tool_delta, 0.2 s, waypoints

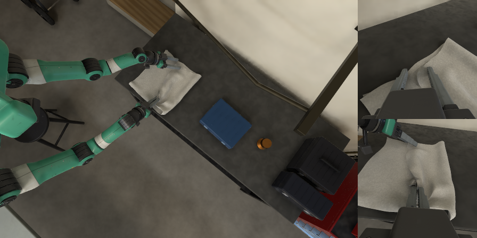R -129 1098 316, 48 62 62, 79 0 -61, 3. L -18 1120 533, 76 63 12, 24 -12 -96, 44. Base. Camera 1139, -1 98 19, 100 1 0

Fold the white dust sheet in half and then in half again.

R500501499500500500497 L499504500501500501499 B500500500
